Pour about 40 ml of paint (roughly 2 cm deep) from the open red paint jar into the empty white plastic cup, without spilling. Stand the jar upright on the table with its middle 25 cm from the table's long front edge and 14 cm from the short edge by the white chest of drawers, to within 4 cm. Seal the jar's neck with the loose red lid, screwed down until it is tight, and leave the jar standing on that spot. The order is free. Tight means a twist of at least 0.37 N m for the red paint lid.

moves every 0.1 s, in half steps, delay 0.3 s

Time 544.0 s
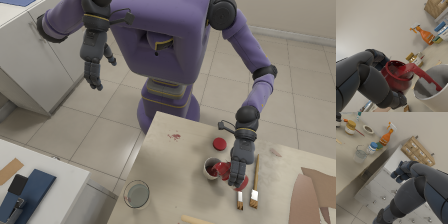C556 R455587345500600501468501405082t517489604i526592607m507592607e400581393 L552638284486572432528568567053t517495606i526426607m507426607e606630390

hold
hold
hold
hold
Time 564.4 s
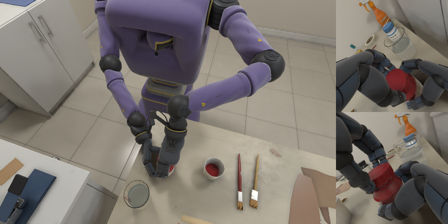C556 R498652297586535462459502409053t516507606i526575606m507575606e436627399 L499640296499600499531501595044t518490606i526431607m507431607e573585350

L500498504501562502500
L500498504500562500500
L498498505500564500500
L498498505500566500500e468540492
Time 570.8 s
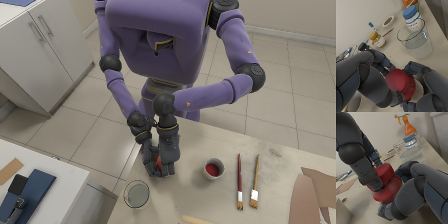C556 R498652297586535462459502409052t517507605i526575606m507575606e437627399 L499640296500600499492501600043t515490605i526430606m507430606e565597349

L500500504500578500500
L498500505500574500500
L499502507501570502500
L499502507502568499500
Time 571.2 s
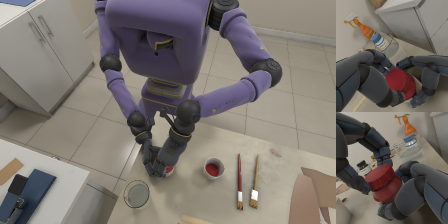C556 R498652297586535462459502409052t517507605i526575606m507575606e437627399 L499640296499600499556501583044t518489606i526430606m507430606e577595352

L499502507502564499500t497470492m500514497
L500502509500558500500m500513497
L501502508500550500500
L501502508502538499500t493471492i500523494
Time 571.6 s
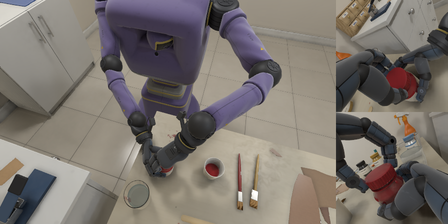C556 R499653297585535461458502409052t518507605i526574606m507574606e437627400 L499640295499600499589502546044t523488606i526429606m507429606e577596352

L501502508501522497500
hold
hold
hold
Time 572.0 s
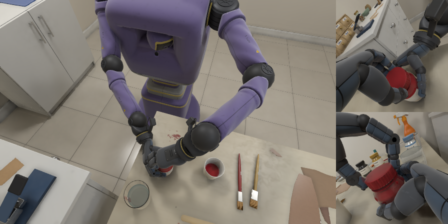C556 R499653297585535461458502409049t518508606i526572606m507572606e438628400 L498640295497600500598503519044t521487606i526428606m507428606e573598351

Rt497529494 L506502504501516497500
L506502504501528497500t496473493m500515498e473496493
L504502505501534497500
L505502506500532496500
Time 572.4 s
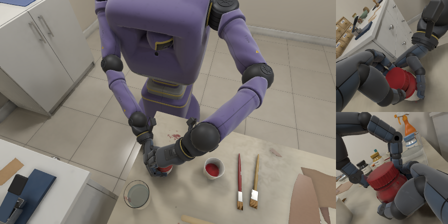C556 R499653297585535461458502409047t519509605i526572606m507572606e438627400 L498640295497600500599503516044t519487606i526427606m507427606e572598351

L507504506500522496500
hold
Lt494473493
hold
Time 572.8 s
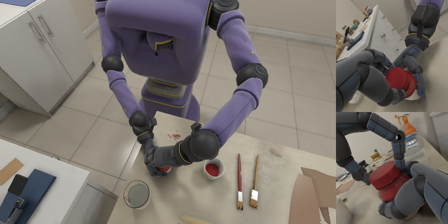C556 R500653297585535461458502409044t518512605i526571606m507571606e438628400 L497640295497600500600503496044t520487606i526427607m507427607e567597350

Lt497480496i501519497m500512499
Rt497525495 Lt499493499i500507499m500504499
Lt501501500i500499500m500499500
Lt500504500i500497500m500497500
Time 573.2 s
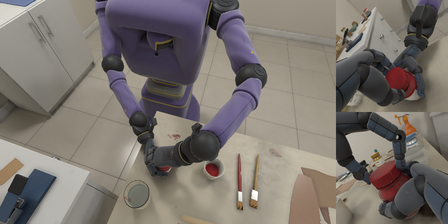C556 R500653297585535461458502409043t518512605i526571606m507571606e439628400 L497640295496600501600504495044t519486606i526427607m507427607e566597349

Lt499506500i500497500m500497500
Lt498519500i500488500m500490500
L504502505t498515500i500489500m500495500
Rt498523496 Li500490499m500499500
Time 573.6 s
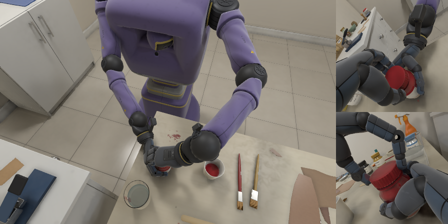C556 R500652297586535462459502409043t516512605i526571606m507571606e438627400 L498640295497600500600503494052t520488606i526421607m507421607e566597349

Lt499503499i500494499
hold
Lt499500500i500495500
hold
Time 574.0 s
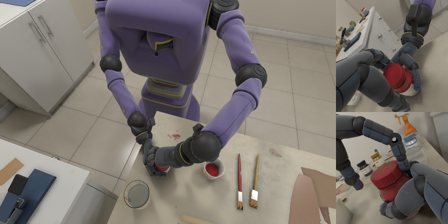C556 R499652297586535462459502409043t516513605i526571606m507572606e437627399 L499641295498600501600502493076t518503606i526411606m507411606e566597349

hold
Rt499512499i500490499m500496500 L499474503i500496500
Rt500499500i500499500m500499500 L499450507500498500500
Rt500498500i500502500m500502500 L505432522500490500500
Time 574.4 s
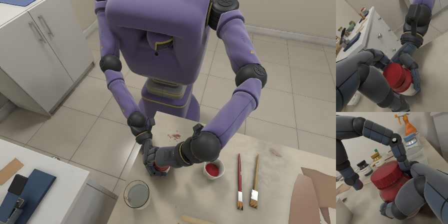C556 R499652297586535462459502409043t516513605i526572606m507572606e437627399 L499641295499600501600502493077t517504606i526411606m507411606e566597349

Rt500496500i500504500m500504500 L513428538500482500500i500501500
Rt500489501i500509500m500510500 L520438550500474500500i500505500
R495496504t501482500i500517500m500521499 L523450560500468500500e576472523
R479488512t501482499i500514500m500516500e467502499 L522458565500466500500e571474527
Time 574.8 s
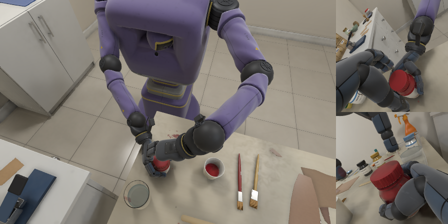C556 R498653297586535462459502409048t516510605i526574606m507574606e436627399 L500630298499600501600501498077t517504606i526411606m507411606e569594349

R461478522m500509500e434504503 L522458565500466500500
R439466530t500496500i500501500m500501500e404498506 L519460557500470500500
R430454536e395490510 L517466547503474501500
R435444531e406480509 L515474537503480501500
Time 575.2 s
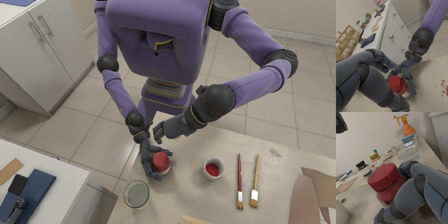C556 R495652298586535462459502409082t517492605i526590607m507590607e433628399 L505620311499600500598501522072t517504606i526416606m507416606e586588354

R452438524e429470503 L510482528500486500500
R468444517e449470499 L507488516
R479456512e467476499
R490476507e486486498 L499498503502500499500
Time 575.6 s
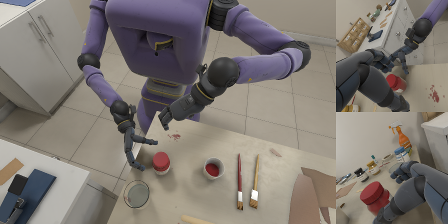C556 R482642304586535462459502409082t517490604i526590607m507590607e412626402 L509614320498600500592502539072t517504606i526416606m507416606e595584359

Re497492499
R500498504
hold
hold
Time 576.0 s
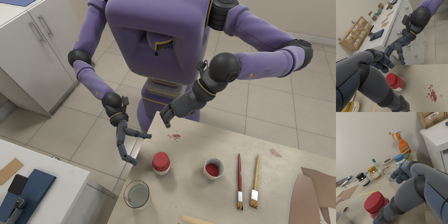C556 R478634306586535462459502409082t517490604i526590607m507590607e404622402 L510613321498600500591501541072t517504606i526416606m507416606e597584360

hold
hold
R500498500 L496498502
hold
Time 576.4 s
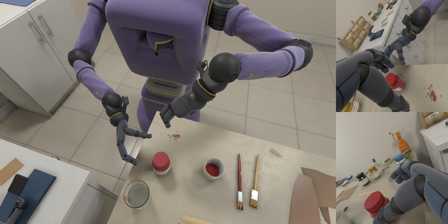C556 R478635306586535462459502409082t517490604i526590607m507590607e404622402 L510613321499600500591501541072t517504606i526416606m507416606e597584360

hold
hold
L492504493500492500500t500502500i500498500m500498500
L484512479500484500500
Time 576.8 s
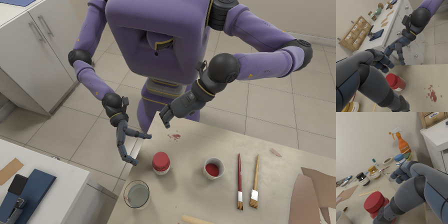C556 R478635306586535462459502409082t517490604i526590607m507590607e404622402 L509613321499600500591501541072t517504606i526416606m507416606e596584360

L476520467500478500500
L471524460498472501500
L469526455497470499500
L468528453499468498500
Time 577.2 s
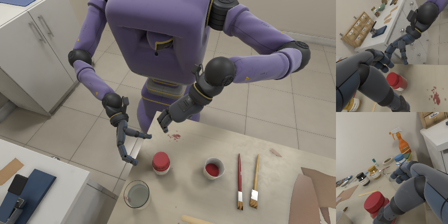C556 R478635306586535462459502409082t517490604i526590607m507590607e404622402 L507615318498600500588501548075t517506606i526414606m507414606e594584359

L465532452500466500500
L466534454498468501500
L472540458498472501500
L478546466498476501500
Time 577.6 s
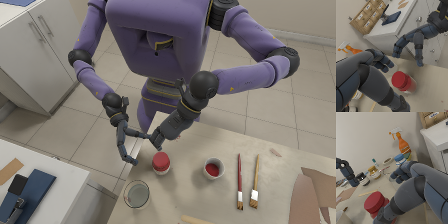C556 R478635306586535462459502409082t517490604i526590607m507590607e404622402 L500622307499600500574501567076t517506606i526414606m507414606e586586354

L487550480500484500500e473518493
L494546492
L499536498497498499500
L501526502
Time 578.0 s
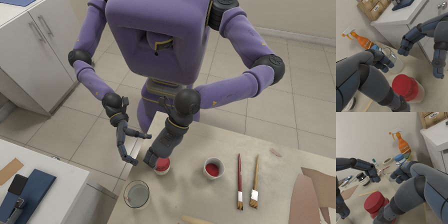C556 R478635306586535462459502409082t517490604i526590607m507590607e404622402 L495632298499600500559501580076t517506606i526414606m507414606e577590351

L500512504
hold
hold
hold
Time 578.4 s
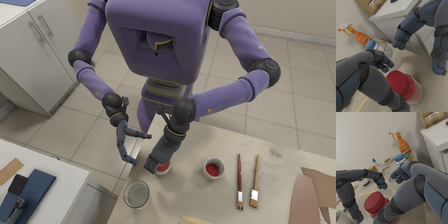C556 R478635306586535462459502409082t517490604i526590607m507590607e404622402 L494640298499600499558501581076t517506606i526414606m507414606e575593351

Lt500488500i500512500m500512500
hold
Li500512500m500512500
Lt500491500i500512500m500512500
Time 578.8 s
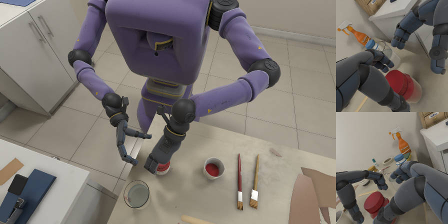C556 R478635306586535462459502409082t517490604i526590607m507590607e404622402 L494640298499600499558502581076t517506606i526414606m507414606e575594351

Lt500489500i500512500m500512500
Lt500489500i500510500m500504500
Lt500490499i500505499
Lt501478497i500512497m500505499
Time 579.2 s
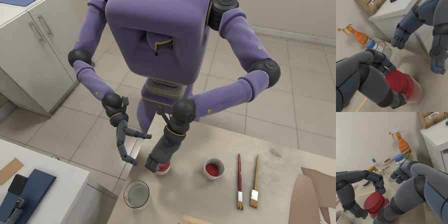C556 R478635306586535462459502409082t517490604i526590607m507590607e404622402 L494640298499600499558502581048t517493606i526429607m507429607e575594351

Lt502469493i500519494m500510497
Li500520494
Lt502469493i500523493m500513497
hold
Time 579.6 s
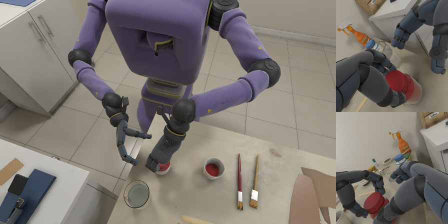C556 R478635306586535462459502409082t517490604i526590607m507590607e404622402 L494640298499600499558502581045t517491606i526430607m507430607e575594351

hold
hold
L501488502
L504474500
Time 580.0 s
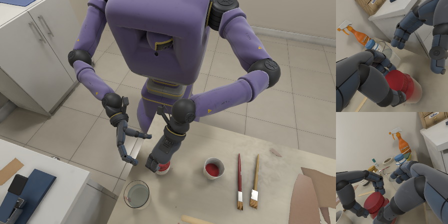C556 R478635306586535462459502409082t517490604i526590607m507590607e404622402 L494640298499600499558501581044t518490606i526430607m507430607e575594351

L512462492
L521458484
L528472479t500469492
L526504480
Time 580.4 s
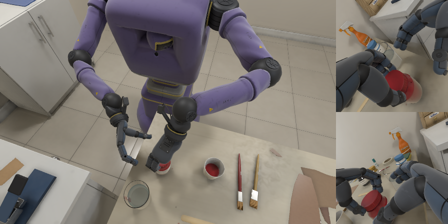C556 R478635306586535462459502409082t517490604i526590607m507590607e404622402 L495637297499600499558502581044t518490606i526431607m507430607e575593351

L520526487
L511528495
L504520498
L501512502500500500500
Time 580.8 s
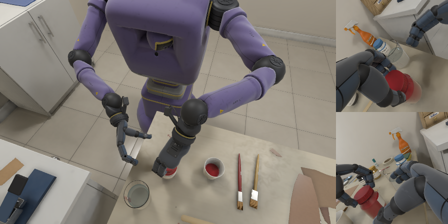C556 R478635306586535462459502409082t517490604i526590607m507590607e404622402 L501635292499600499558501581044t517490606i526430607m507430607e578591351

L499504503
L499500503
hold
hold
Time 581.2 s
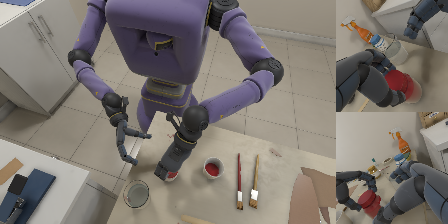C556 R478635306586535462459502409082t517490604i526590607m507590607e404622402 L502640292499600499558501581044t517490606i526430607m507430607e578594352

Lt500484498i500512498m500507499
Lt501500500i500501500m500501500
Lt500502500i500498500m500498500
Lt500504500i500496500m500496500
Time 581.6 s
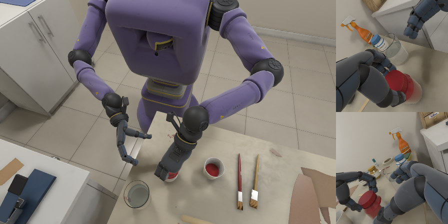C556 R478635306586535462459502409082t517490604i526590607m507590607e404622402 L502640292499600499558502581044t517490606i526430607m507430607e578594352

Lt500510500i500489500m500489500
Lt500516499i500484500m500482499
Lt500511500i500489500m500487500
Lt499504500m500494500
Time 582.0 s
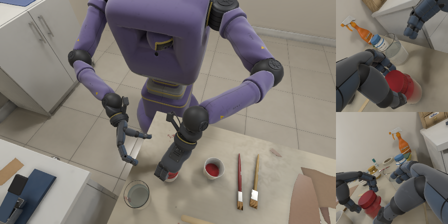C556 R478635306586535462459502409082t517490604i526590607m507590607e404622402 L502640292499600499558501581051t517494606i526427607m507427607e578594352

hold
Lm500501500
Lt500499500
hold
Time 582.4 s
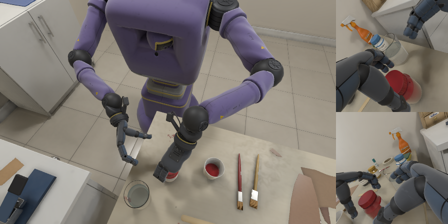C556 R478635306586535462459502409082t517490604i526590607m507590607e404622402 L502640292499600499558501581076t517506606i526414607m507414607e578594352

L499484503
L499460503e497480497
L505438515e509470500
L515424537e525468506
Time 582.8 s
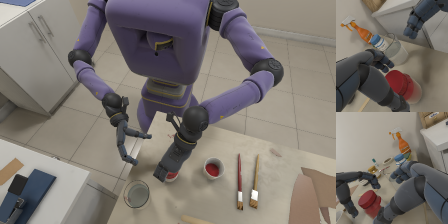C556 R478635306586535462459502409082t517490604i526590607m507590607e404622402 L502640292499600499558501581074t517505606i526415607m507415607e578594352

L524426557e539470513
L527432575
L527444580
L526452574
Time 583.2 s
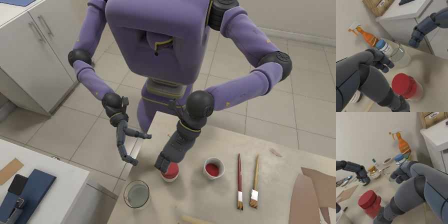C556 R478635306586535462459502409082t517490604i526590607m507590607e404622402 L504627297499600499558502581074t517505606i526415607m507415607e581589352

L520462559
L514470546
L509480529
hold
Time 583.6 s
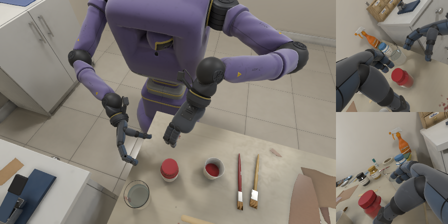C556 R478635306586535462459502409082t517490604i526590607m507590607e404622402 L510616312499600498558502581074t517505606i526415607m507415607e592584357

L500496504
hold
hold
hold
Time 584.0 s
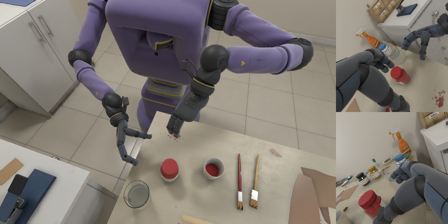C556 R478635306586535462459502409082t517490604i526590607m507590607e404622402 L512613317499600499558502582074t517505606i526415607m507415607e596582359

hold
hold
hold
hold
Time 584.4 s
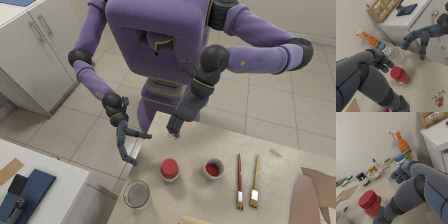C556 R478635306586535462459502409082t517490604i526590607m507590607e404622402 L512613317499600499558501581074t517505606i526415607m507415607e595582359

hold
hold
hold
hold
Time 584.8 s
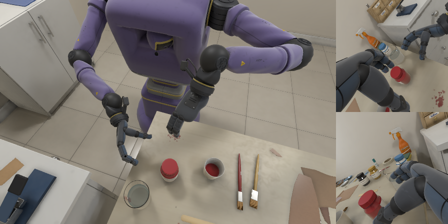C556 R478635306586535462459502409082t517490604i526590607m507590607e404622402 L512613317499600499558501581074t517505606i526415607m507415607e595582359

hold
hold
hold
hold
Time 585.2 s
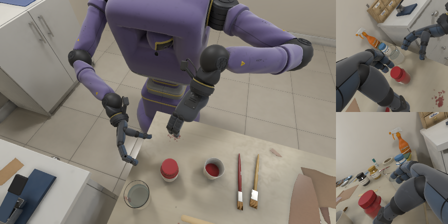C556 R478635306586535462459502409082t517490604i526590607m507590607e404622402 L511613317499600499558501581074t517505606i526415607m507415607e595582359

hold
hold
hold
hold
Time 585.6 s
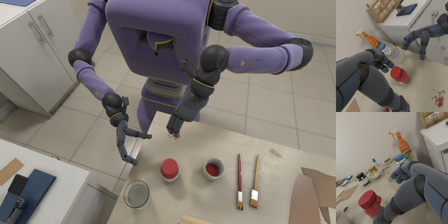C556 R478635306586535462459502409082t517490604i526590607m507590607e404622402 L511613317499600499558501581074t517505606i526415607m507415607e595582359

done
